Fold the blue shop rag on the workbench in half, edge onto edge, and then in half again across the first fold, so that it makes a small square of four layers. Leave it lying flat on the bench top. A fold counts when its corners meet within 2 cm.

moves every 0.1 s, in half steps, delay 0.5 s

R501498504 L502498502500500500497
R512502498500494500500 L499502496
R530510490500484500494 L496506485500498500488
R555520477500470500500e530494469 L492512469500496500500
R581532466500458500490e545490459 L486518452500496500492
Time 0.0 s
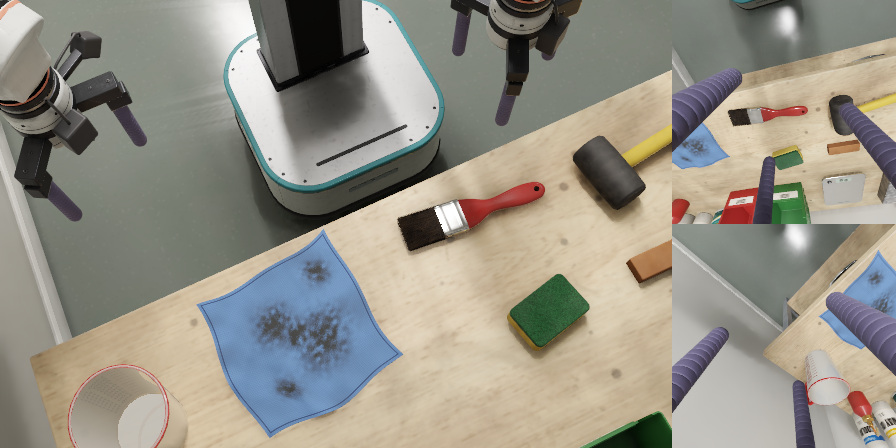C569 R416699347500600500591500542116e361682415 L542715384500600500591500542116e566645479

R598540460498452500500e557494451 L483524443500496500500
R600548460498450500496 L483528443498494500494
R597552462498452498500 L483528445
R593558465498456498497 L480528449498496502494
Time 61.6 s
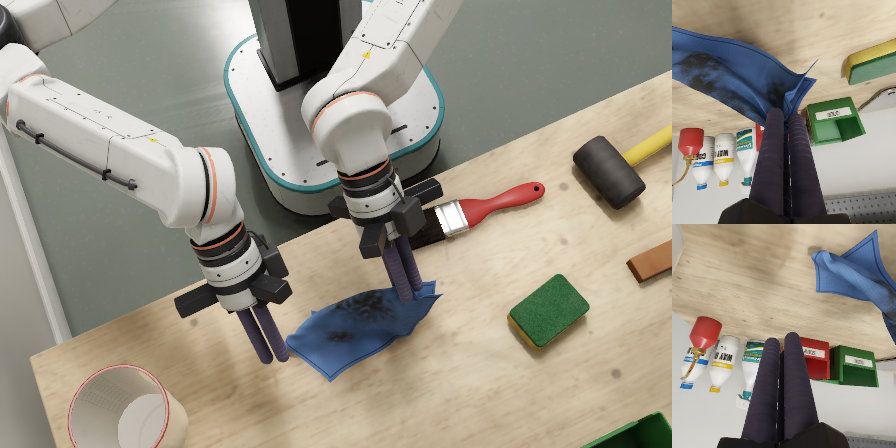C569 R469735297528576442516556581008e374704392 L511735317528576442590500543009e541673440

hold
hold
R494500503506502503508
R485504506513502506513
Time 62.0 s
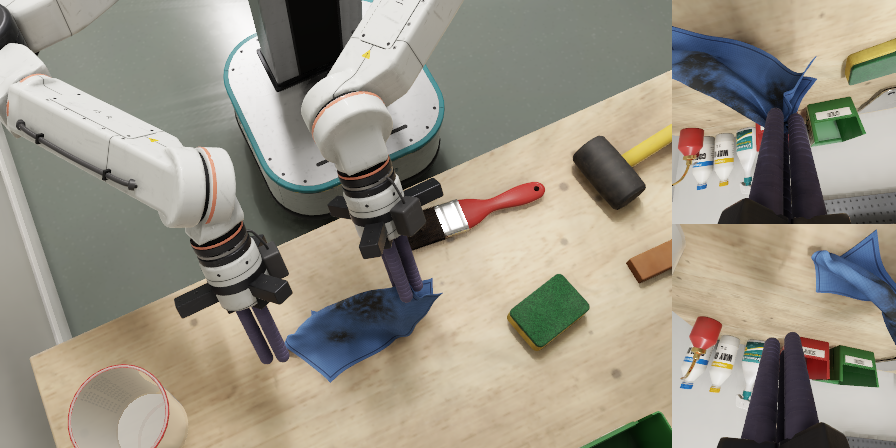C569 R469735297528576442516556581008e374704392 L511735317528576442590500543009e541673440

R475508509523502511500
R466512512533502514516
R466512514536502517500
R466516516536502517514
R468518518536504517500
R469522520536504517511
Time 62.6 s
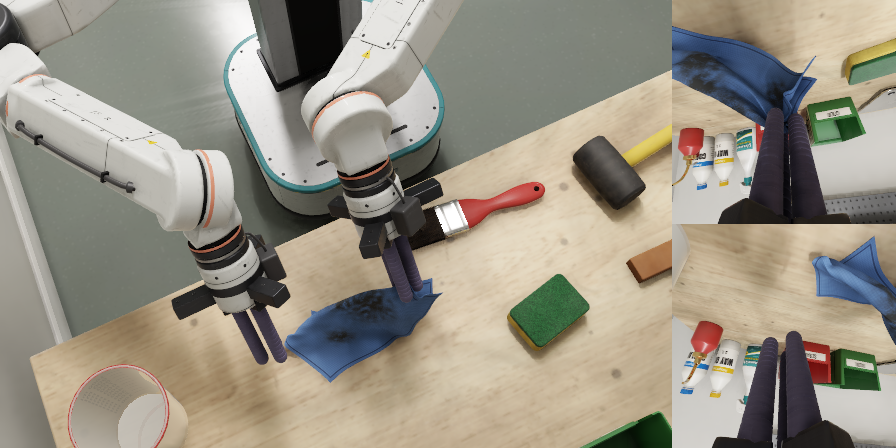C569 R468736297526580445515552584021e375703392 L511735317528576441590500543009e541673440

R473526523534502516500
R475526521532502516504
R482520516525502513500
R490512513515502508500
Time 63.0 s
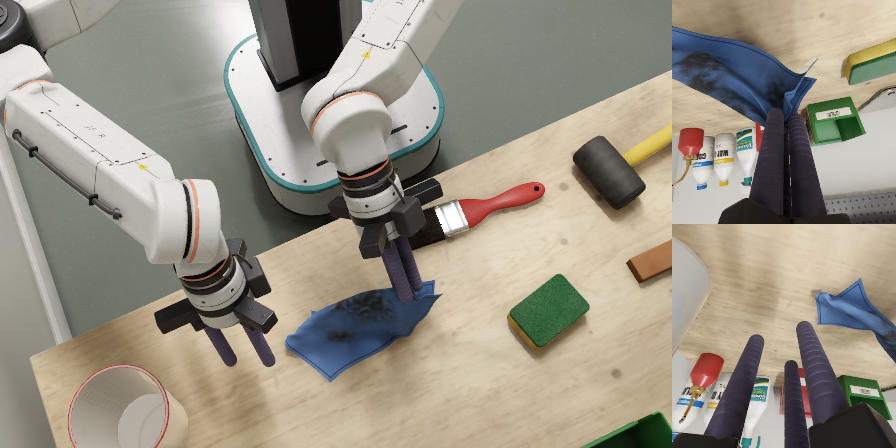C569 R460739299516593468512531594050e382698389 L511735317528576441590500543009e541673440

hold
R499498506502500502500
hold
hold
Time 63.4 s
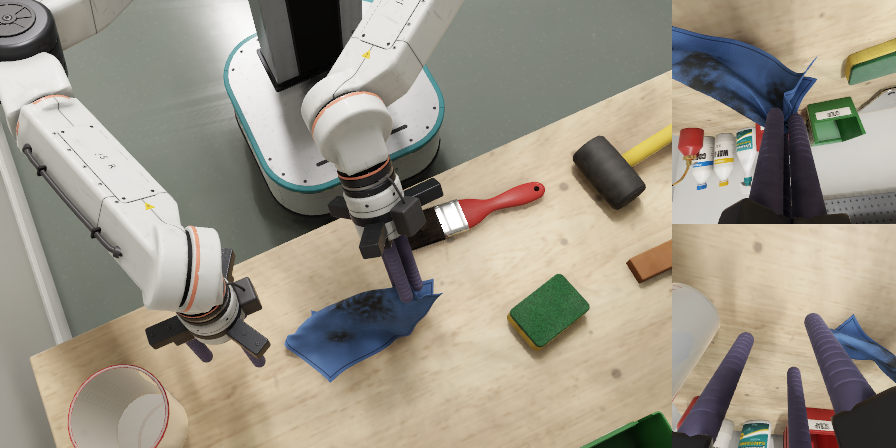C569 R454745303504600493512506599065e392694386 L511735317528576441590500543009e541673440

hold
R500498502
hold
hold
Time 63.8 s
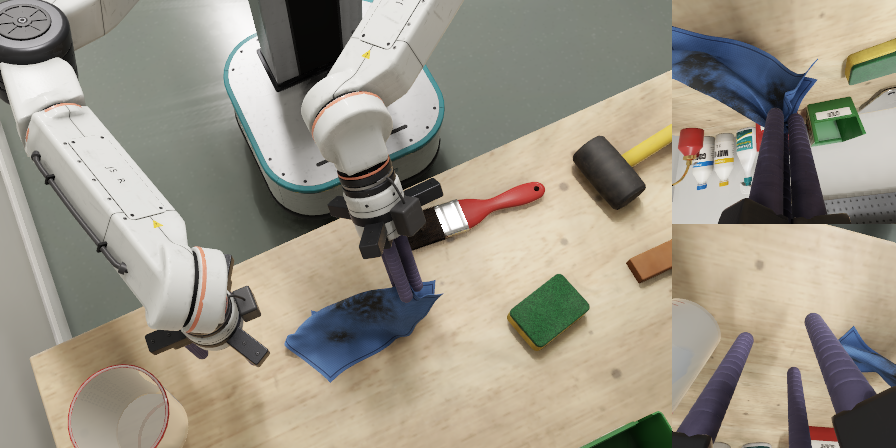C569 R452747305500600500512500599065e395693385 L511735317528576441590500543009e541673440

hold
hold
hold
hold
R516500502500504500503
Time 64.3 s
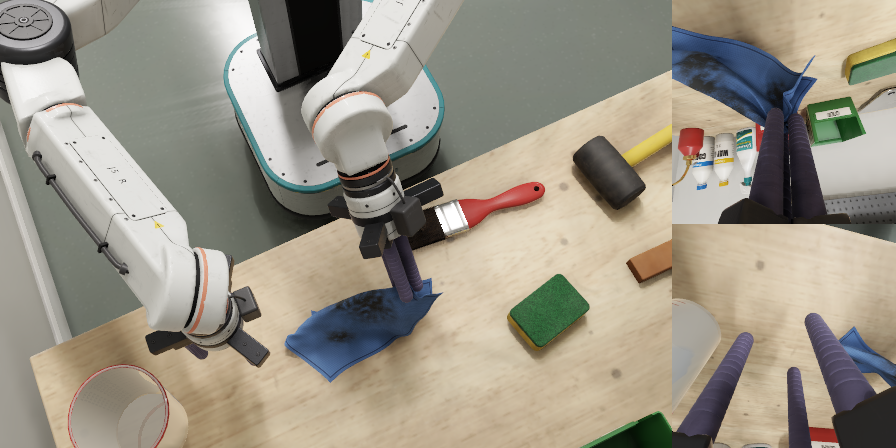C569 R452747304500600500512500599065e395693385 L511735317528576442590500543009e541673440

R534504500500508500506
R554510501498510500500
R566514504498512500500
R567522510500510500500
R561528516500508500493
R550534518498506500500
R540538519498504500488
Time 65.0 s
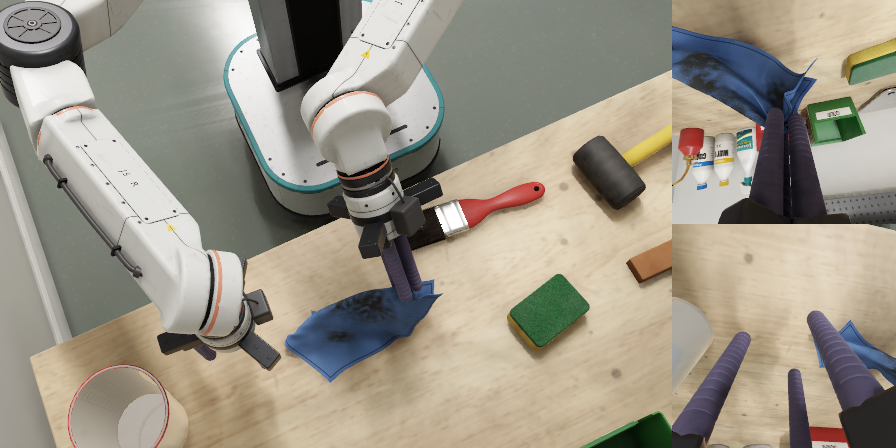C569 R457748304500600501517499599071e398694384 L511735317528576442590500543009e541673440

R525540513
R511536505500502498500
R504526502
R502514502
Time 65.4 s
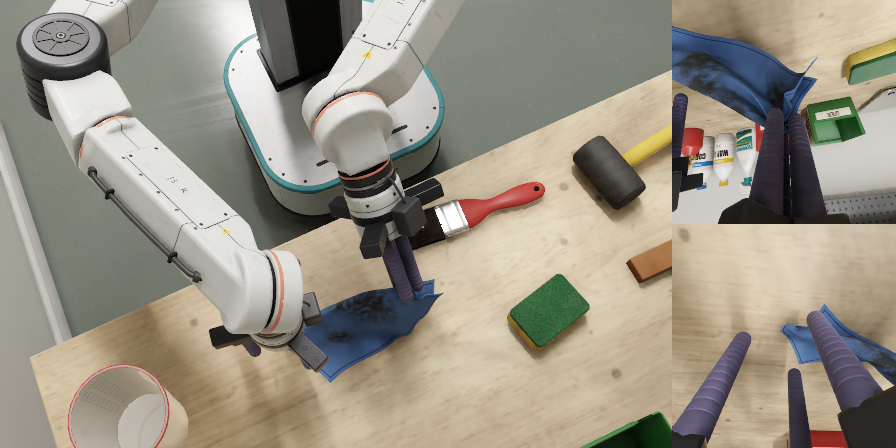C569 R471754306500600500524500597064e406696381 L511735317528576442590500543009e541673440

R501504504
R500504504500500500511
R496504501500496502500 L501504506
R490504503500494502525 L500512512
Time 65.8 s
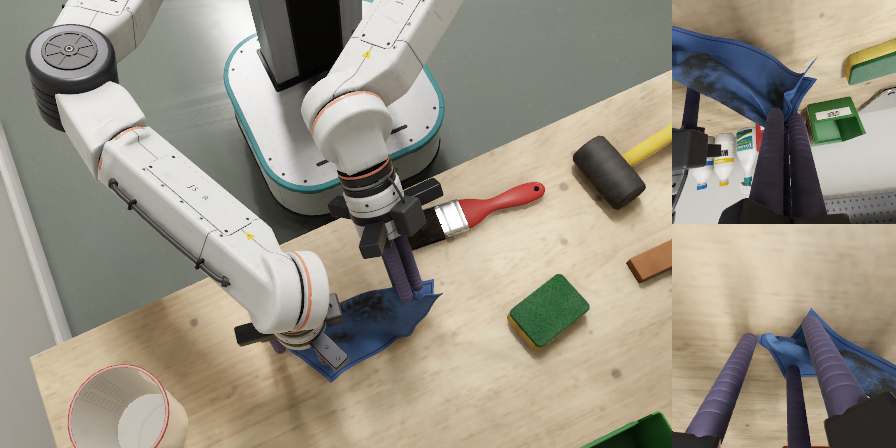C569 R476763308500600500526500597058e407700379 L511735317528576441590500543009e541673440

R485504504500492500500 L502514516e510504497
R484504502500492500515 L502514516
R484504502500492502500 L500516516
R483504504500492502513 L500516516
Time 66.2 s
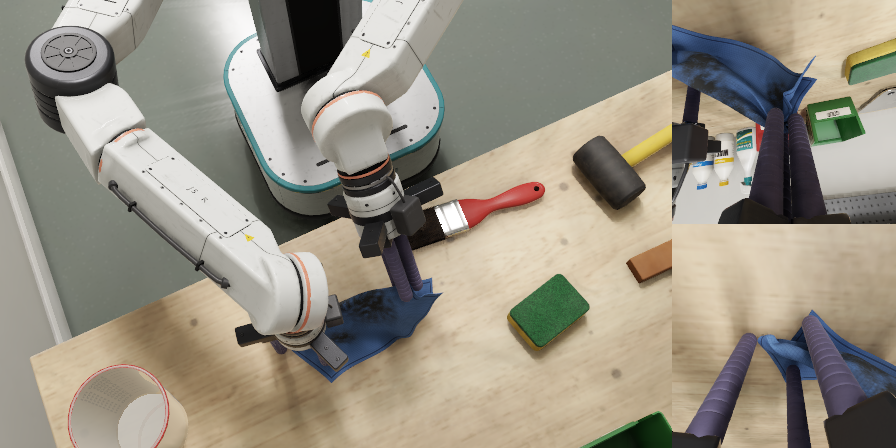C569 R476764308501600500525500597061e407701379 L511735317528576441590500543009e541673440

R483504504500494502500 L500514516
R486504502500496502506 L500512514
R490504503 L501508510
R494504501500498502500 L501506508
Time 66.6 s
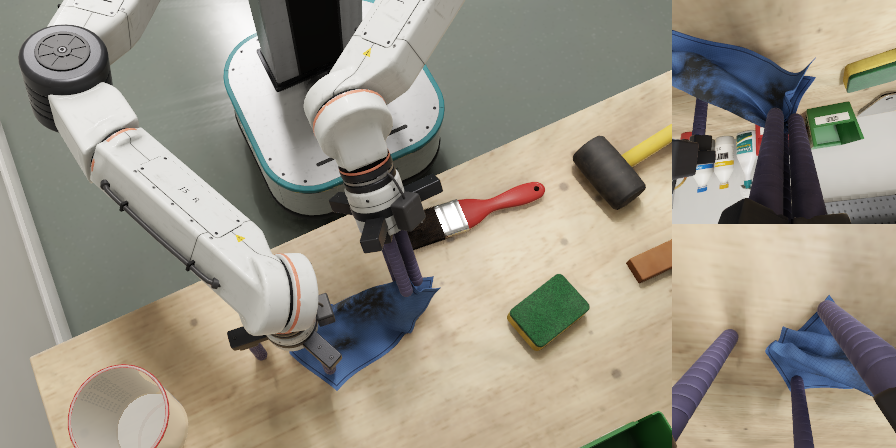C569 R473764308501600500520500598097e405701379 L511739320528576441590500543009e543672440

R494504501
R496502501
R498490502
R498476504500500502490
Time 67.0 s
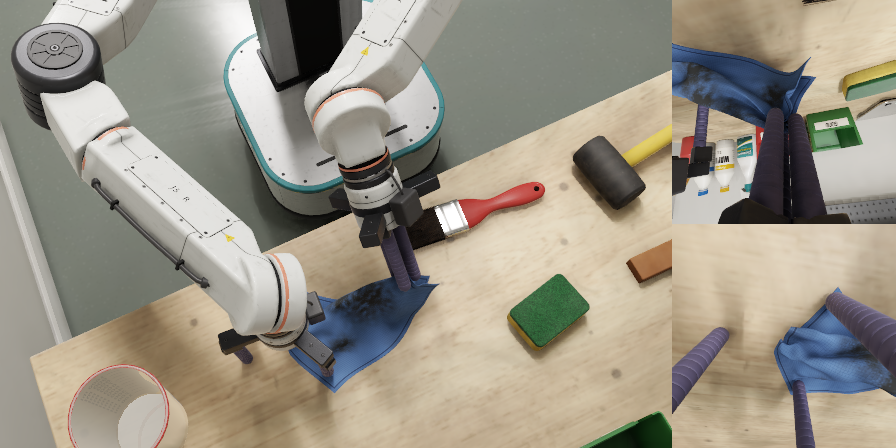C569 R470764308501600500516500599115e403701380 L511742322528576441590500543009e543671441

R501464504498498502490
R505462505498498502467
R507468505500498500500
R505478505500498500488
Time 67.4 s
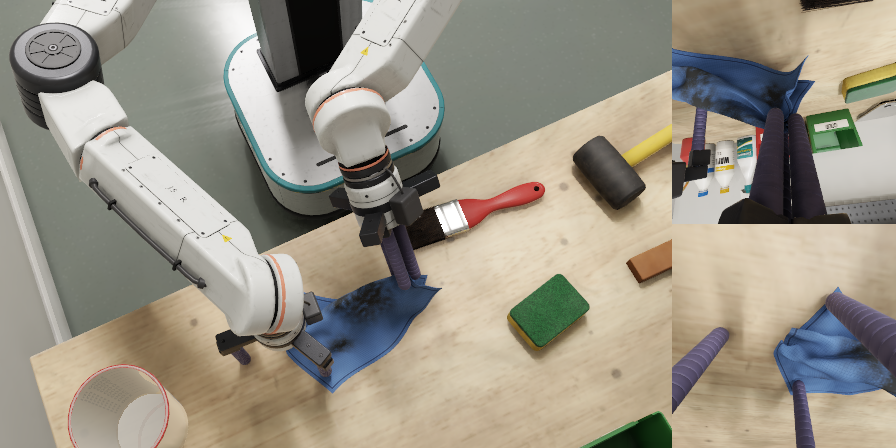C569 R469764308501600501515499599115e402701380 L511743323528576441590500543009e543670442

R503486504500498500500
R502488502
hold
hold
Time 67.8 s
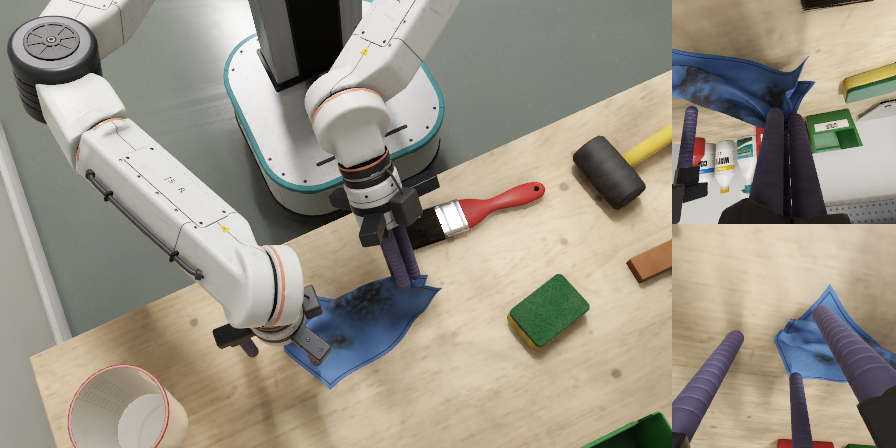C569 R470757308500600500514500599082e403698381 L510743323528576441590500543009e543670442

hold
hold
hold
R501496504
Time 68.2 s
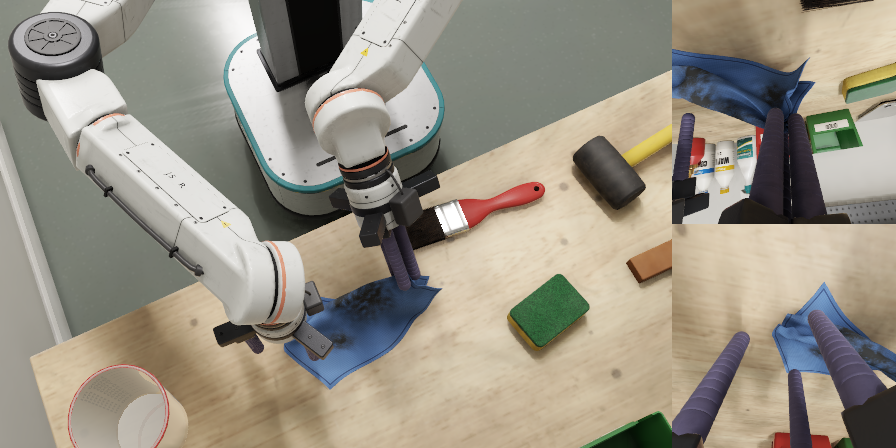C569 R470754308500600500513500599073e404696381 L511743323528576442590500543009e543670442

R501498504500502500500
R501504508500510500500
R500510512500520500500
R500516514500526502500
R500522514500528502495
R501530510500522500500
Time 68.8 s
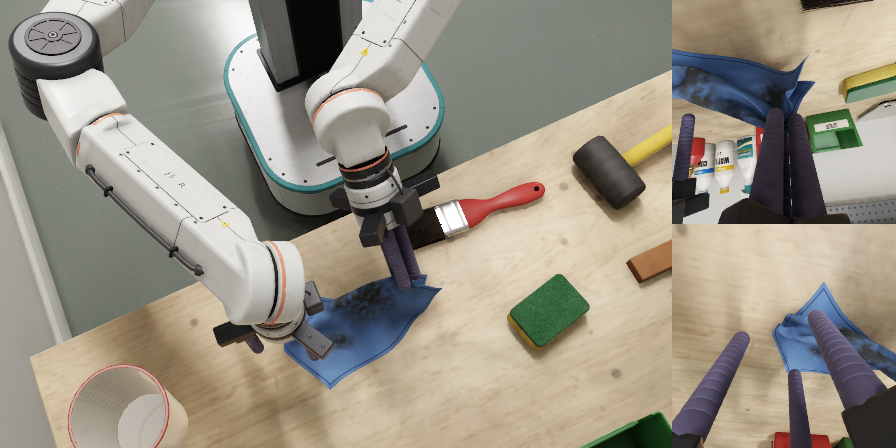C569 R470754308500600500513500599073e404696381 L511743323528576442590500543009e543670442

R501532506500512500493
R501524504500506500500
R503514504e503522494
R501504504e502514496
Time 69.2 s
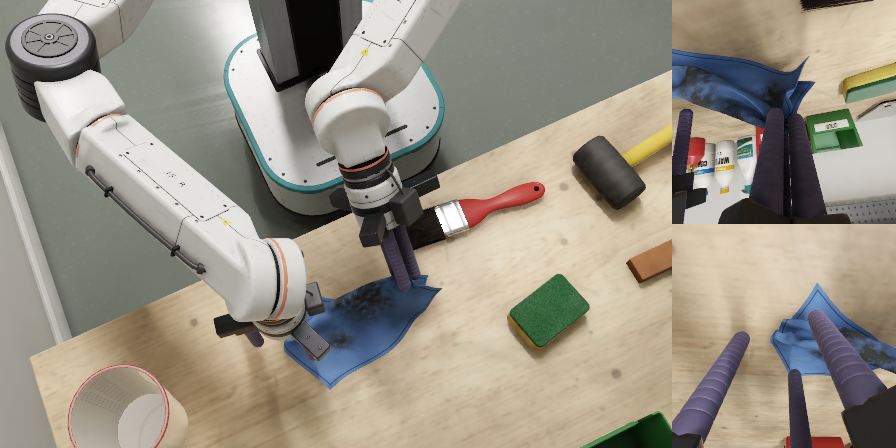C569 R470757310500600500526500596073e402697381 L510743323528576441590500543009e543670442

R500504504500498500513
R496504501500494500500 L500500504
R490504501500488500527
R488502502500486502500 L497500506
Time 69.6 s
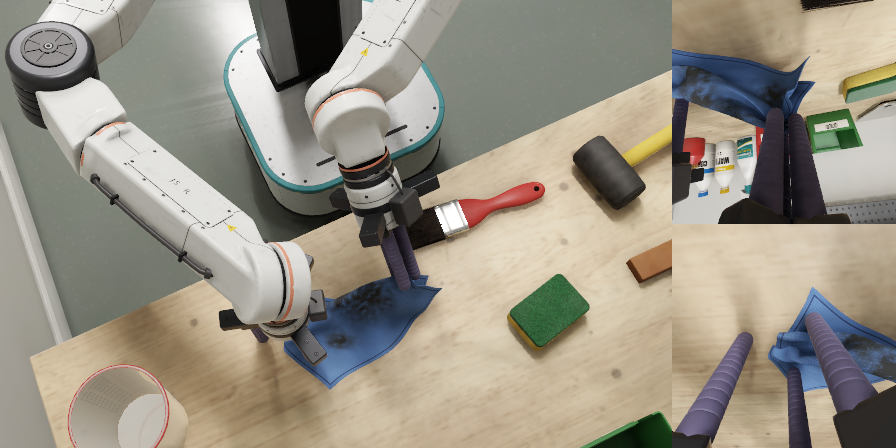C569 R470764311500600500537500593066e401700380 L510743323528576442590500543009e543670442

R488502502500488502515 L497500506
R486502500500490502500 L497500506
R486502500500490502509 L498500504
R488502500 L500500504
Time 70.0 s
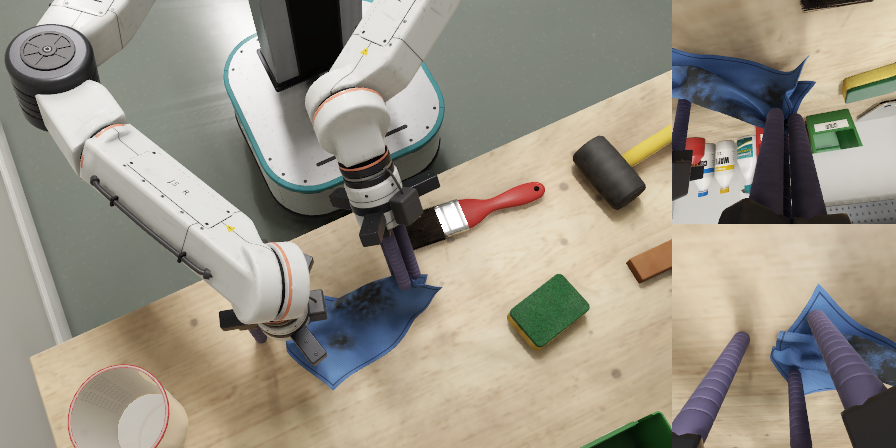C569 R470764311501600500536500593078e400702380 L510743323528576442590500543009e543670442

R492502501500496500500 L500500504
hold
R500498502500498502497
R500486502500498502496
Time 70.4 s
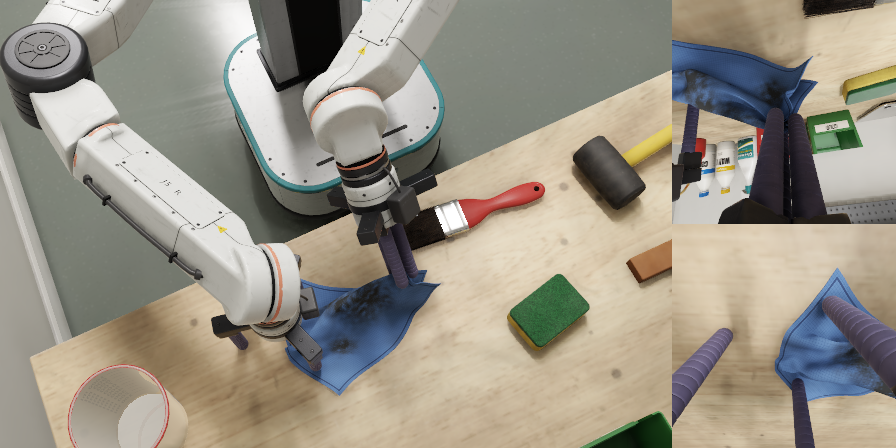C569 R468764310500600500527500596107e398701381 L510744324528576441590500543009e543670442

R502472502498498502490
R504466502498498502486
R506472503500496502476
R508480499500496500500
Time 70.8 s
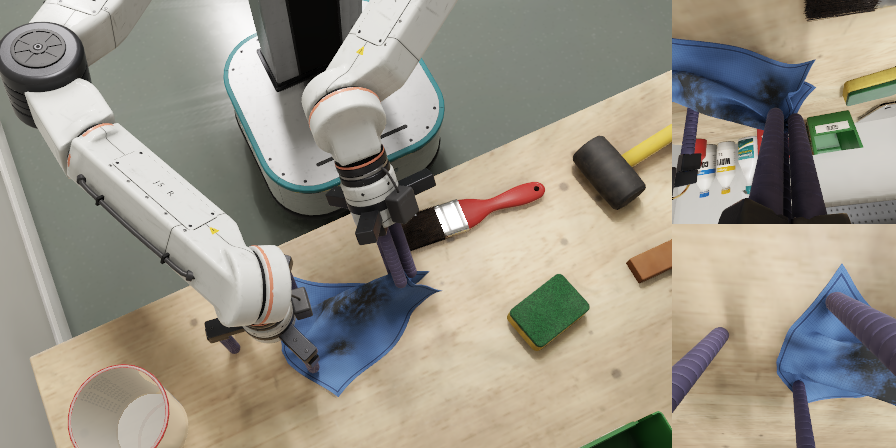C569 R466764310501600500524499597116e397702381 L509744324528576441590500543009e543670442

R508486499500496500489
R506490499
R504492500500498500500
hold
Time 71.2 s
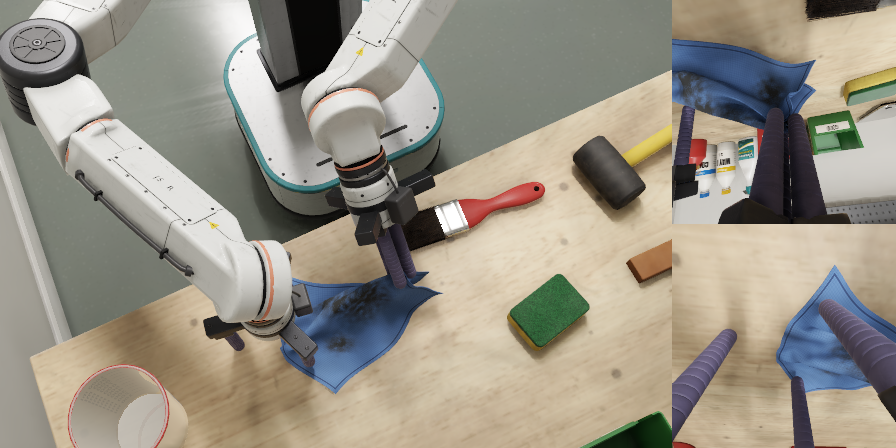C569 R466760310500600500523500597098e398699382 L509744324528576442590500543009e543670442

hold
hold
R502508496500496500488
R505522491500492500486
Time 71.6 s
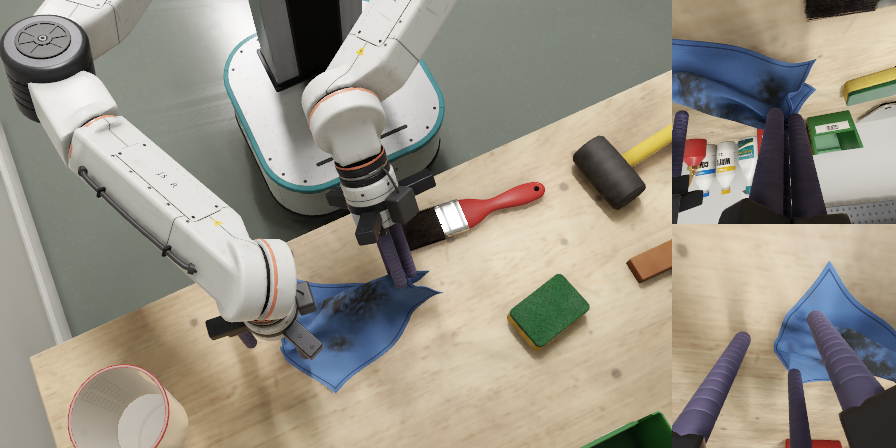C569 R468757309500600500520500598071e400698381 L509744324528576442590500543009e543670442

R505530493
R502528498500498500500
R502522502498498500500
R502512502
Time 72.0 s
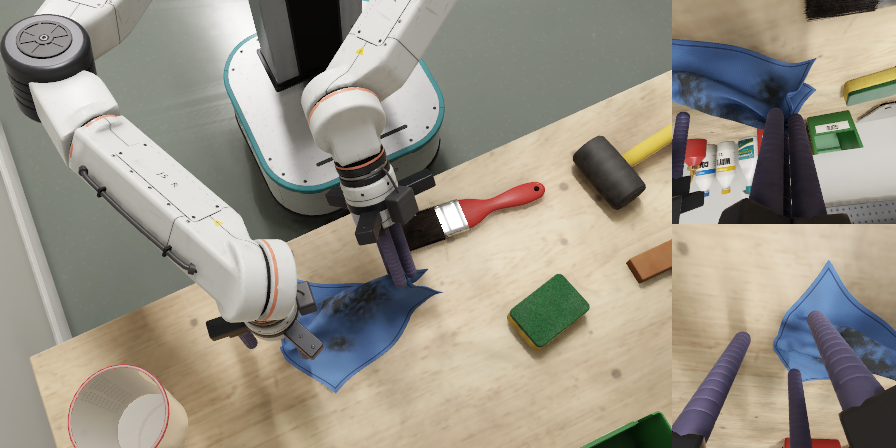C569 R468756309500600500519500598071e401698381 L509744324528576441590500543009e543670442

R500504502
R500504502500500500491
R502504502
R501504504500500502490
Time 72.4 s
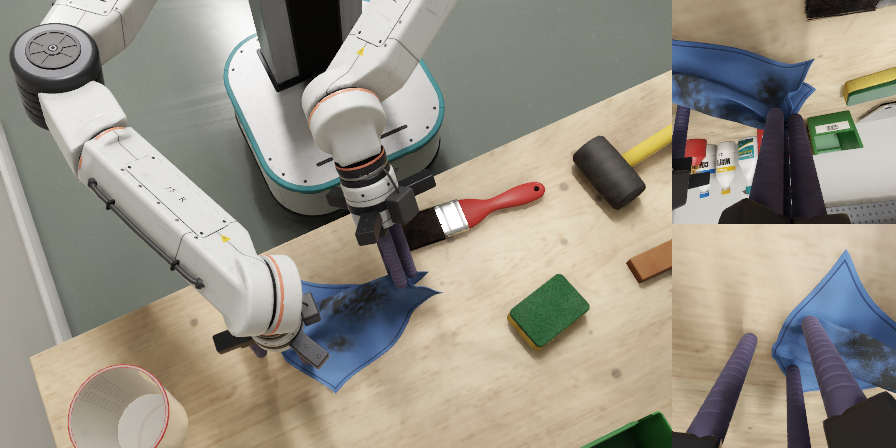C569 R469763307500600501515499599057e402700380 L509744324528576442590500543009e543670442

R504504502498500502490
R506504503498500500490
R504504502500500500490
R503504504500502502490
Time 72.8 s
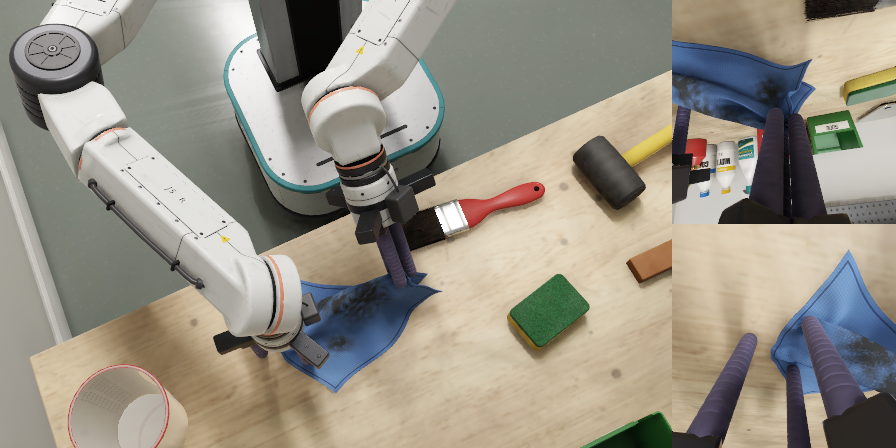C569 R469764307501600500515500599057e402701380 L509744324528576441590500543009e543670442

R505504505498502502490
R507504505498500500490
R506504503498500500491
R506504503500500500491
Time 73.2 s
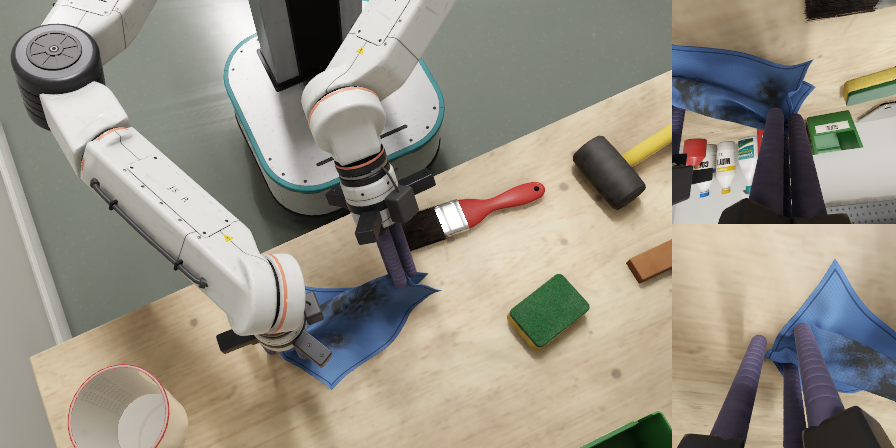C569 R470764308501600501515499599032e402701380 L509744324528576441590500543009e543670442

R504504502500500500495
R503502504500500502495
R501502504498500502495
hold
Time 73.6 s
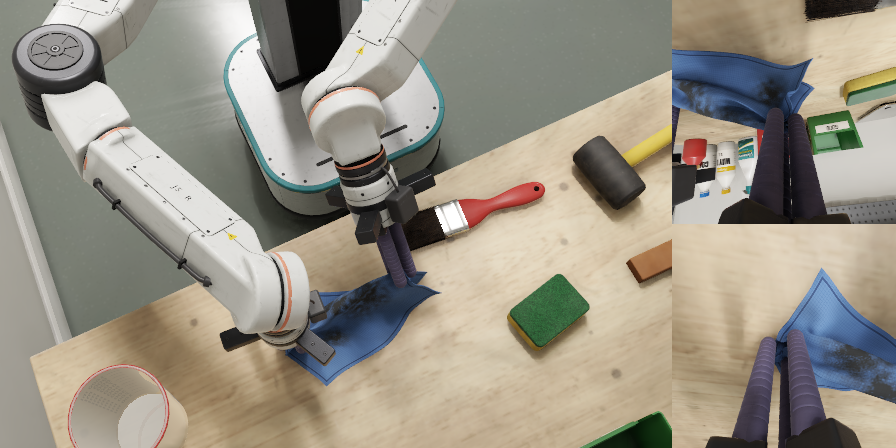C569 R471764308500600500515500599017e403701380 L509744324528576441590500543009e543670442

R502502502500500500500
hold
hold
hold
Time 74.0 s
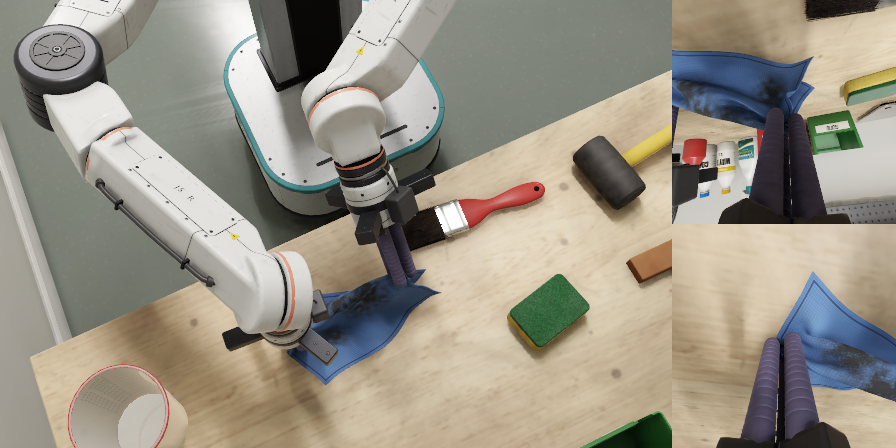C569 R471764308500600500515500599009e403701380 L509744324528576442590500543009e543670442

R500494502494500497500
R498482502489500495500 L502496502
R498468502479498489500 L500494504
R498460502473498487500 L500490504
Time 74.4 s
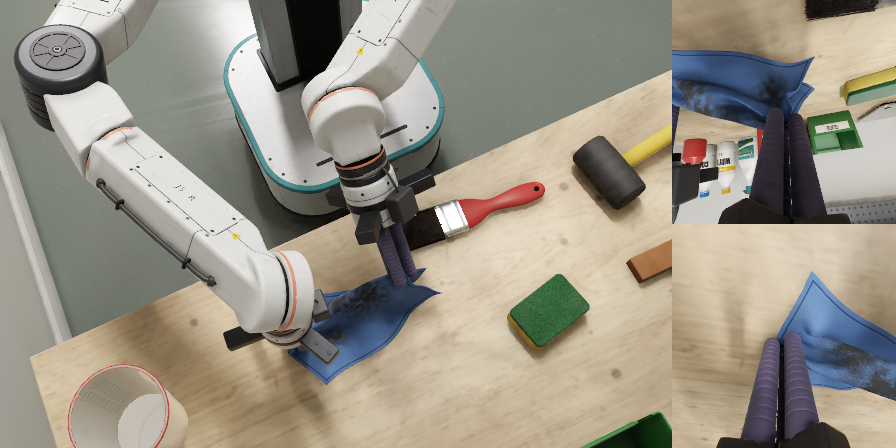C569 R472764308500600500515500599009e403701380 L509744324528576441590500543009e543670442

R496460500469498486500 L500490504
R498464498469498486500 L502492502
R500466496469498486500 L502492502
R499464496471498486500 L502492502
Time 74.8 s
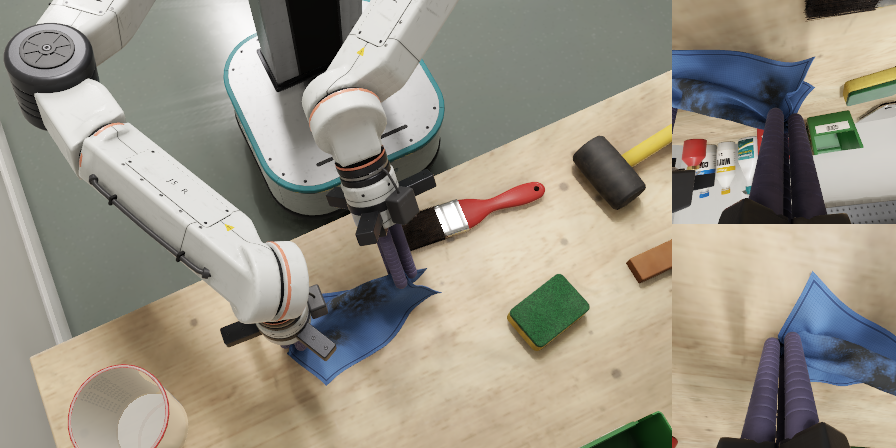C569 R471762308503600494515505599009e400701381 L509744324528576442590500543009e543670442

R497460496471498486500 L502488502
R497454494469498486500 L500484500
R497448490469496488500 L501480494e501514490
R500446484473496489500 L503480488
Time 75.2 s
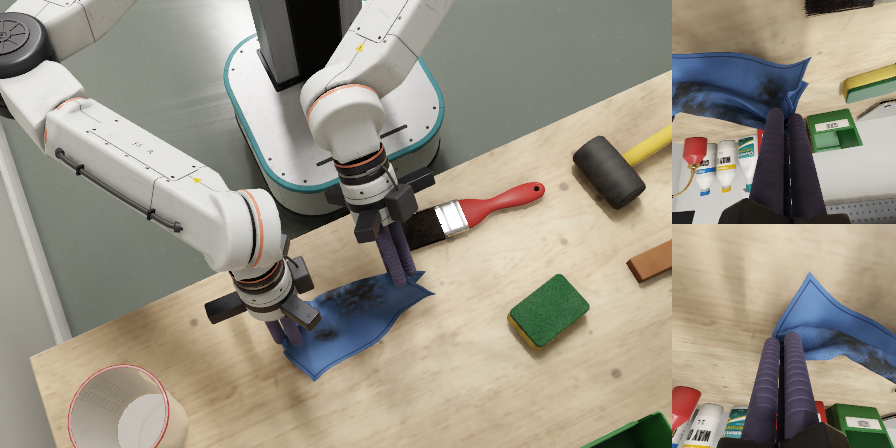C569 R471754307513595472515526595009e387702386 L509743324528576441590500543009e543669442

R506458470479496491500 L511484475
R511474461486498496500 L512488465
R510486467492500497500 L512494469
R508494481 L508498483
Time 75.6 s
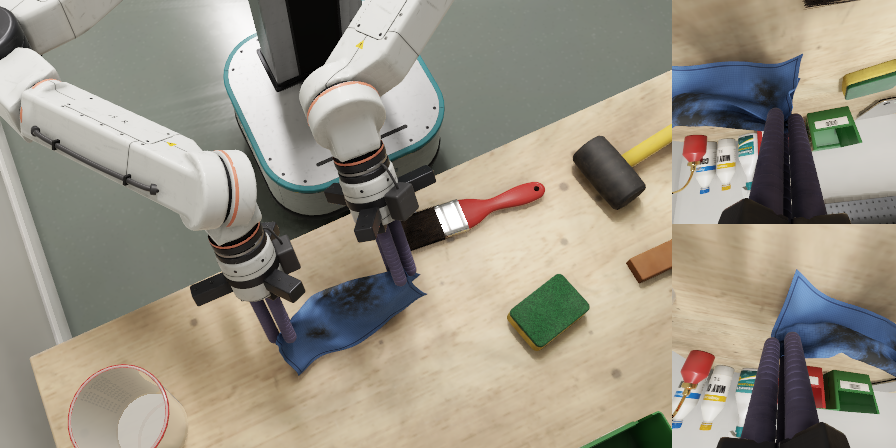C569 R470745305523584451517546587009e376705391 L509740323528576442590500543009e542669443

R505496495498500500500 L503496494
hold
hold
L501498504
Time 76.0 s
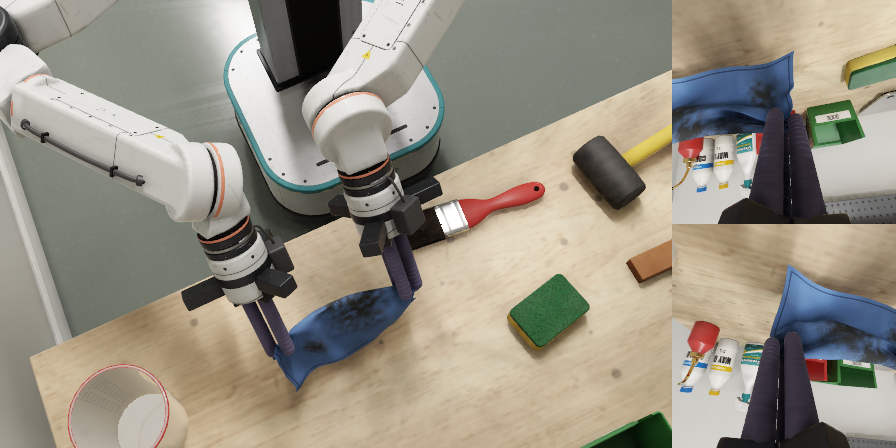C569 R471737298529576441518556581009e374705392 L511737317528577442590500544009e542673440

hold
hold
R500508504498500500500 L501508504498500500500
R499518508 L499520508496500498500
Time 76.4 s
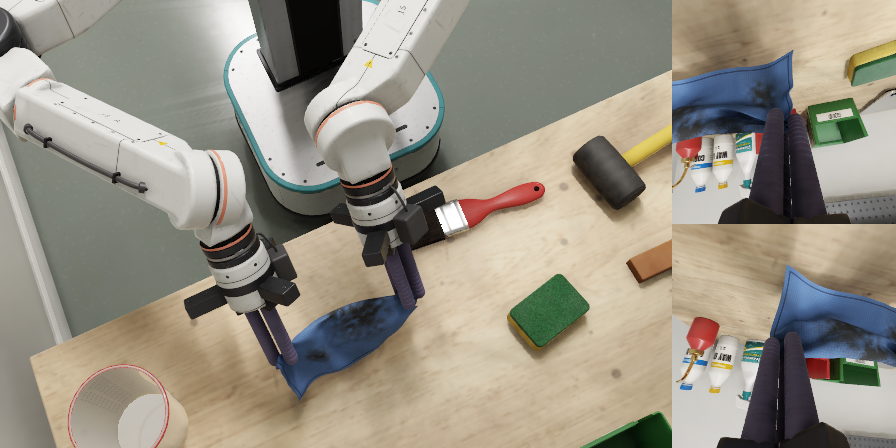C569 R472737296529575441518557580009e375705391 L511737315528576441590500543009e541675438

R494532515496500498500 L494532515492500497500e500502500
R489540525492500497500 L491540525490500497500
R484542532492500497500 L488540535492500497500
R483536540494500497500 L485536540496500498500
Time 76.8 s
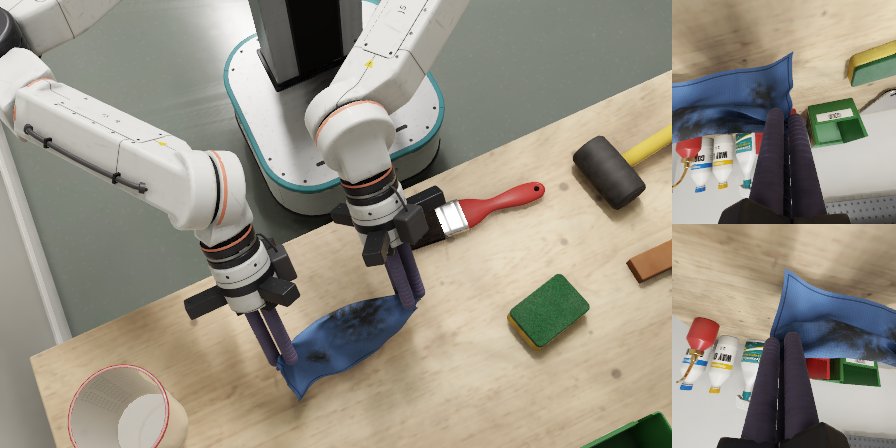C569 R472737296529575440518557580009e375705391 L511737315528576441590500543009e541675438

R480534544 L482534544498500498500
R480534544 L482532546e491492505
R478530546 L480528548e493492505
R478526546 L482528548e489490507
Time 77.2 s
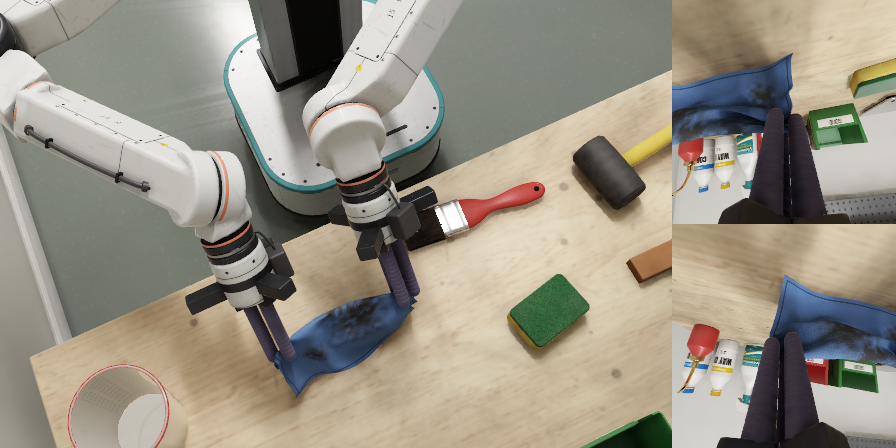C569 R470745300530572437519560578009e371709394 L510746318530572437590501543009e541673440

R481522542 L482522544e487490506
R483516536 L485516538e489494505
R486512529 L490510529e498500500
R492506517 L496506518e507506495
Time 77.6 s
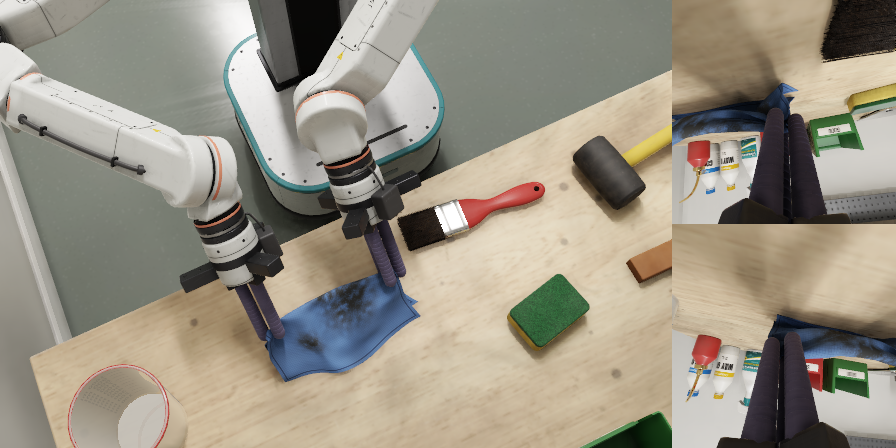C569 R465753309531571436520561577009e363714400 L506753328531570436590500543009e538669443

R499502508 L499502508e507508493
R501500504 Le503508494
hold
hold
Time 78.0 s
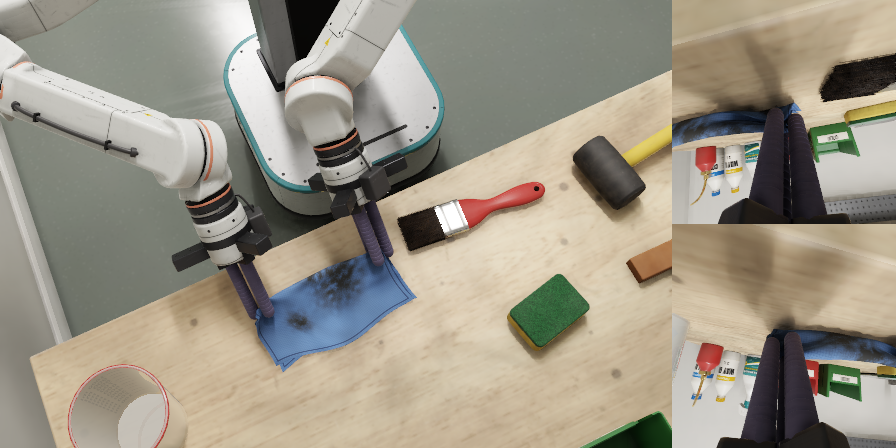C569 R461758317531571436520561577009e357717406 L502758336531571436590500543009e536665445

R498492502500500500515 L503494506498500500515
R494490501500500500529 L507490509500500500529
R492488503 L509488509500500500500
R491488505500500500507 L507490511500500500515
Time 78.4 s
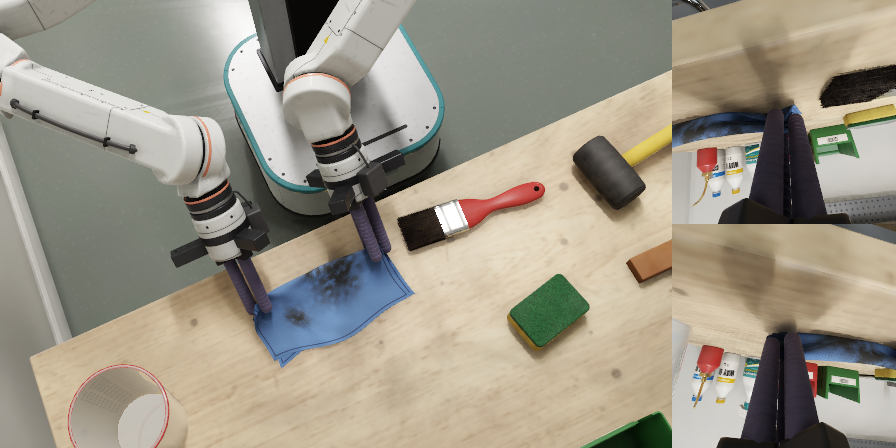C569 R460759318530571436520561577009e355718407 L502759338531571436590500543009e537665445

R491490511 L500492516
R490492519 L493492521
R486492533 L488492533
R483486542 L482486544e496484514
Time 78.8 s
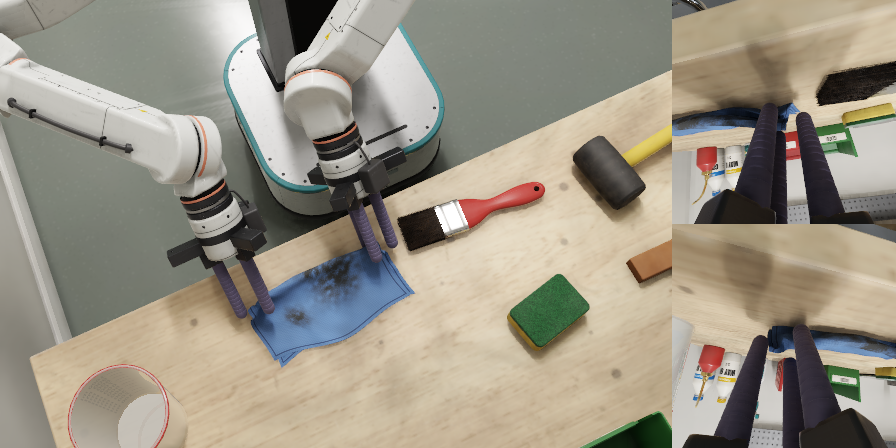C569 R459758318531571436520560577033e355718408 L502758338531571436590500543025e538665446

R480470546506500503500 L478470548506500503500
R480454544511500507500 L483456542511500505500
R487446537515500508500 L486448534515500508500
R491446527517500508500 L491446527517500508500e529494510
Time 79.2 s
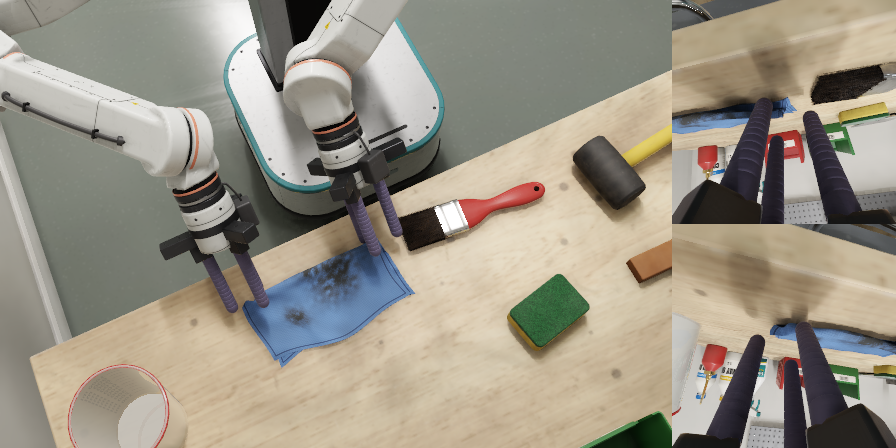C569 R457756321531571436520560577040e353718410 L502756342531571436590500543040e538662448

R494456517513500506500 L494458519513500506500e524502503
R497472512509500505500 L496474514509500505500
R499486508 L497486506
R500492504
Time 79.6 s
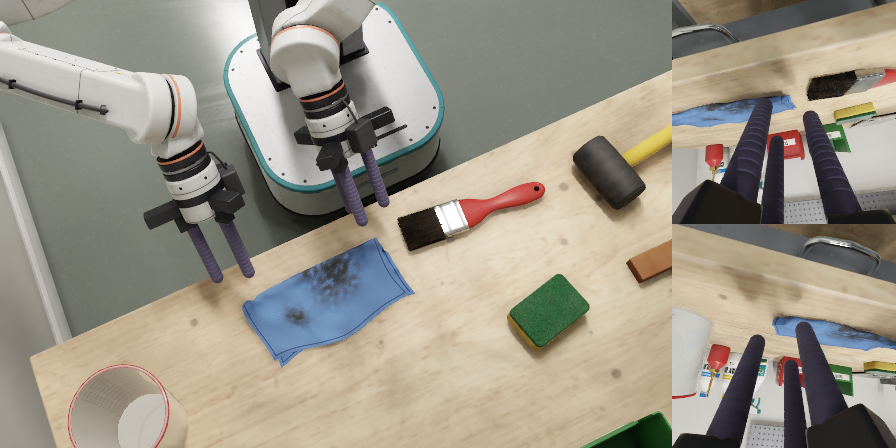C569 R452749330529575440518557580040e349719415 L497749351529575440590500543040e539657453

L500498504
hold
hold
hold
